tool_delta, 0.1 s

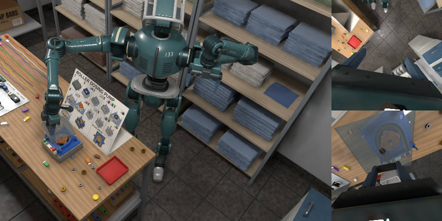R -432 1191 938, -19 97 -12, 54 0 -84, 51. L 256 816 937, 0 100 0, 99 0 -15, 110. Base. Camera 2206, 9 72 69, 99 -12 0

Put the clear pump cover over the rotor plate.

R502529506494500475489 L500500500 B500500500
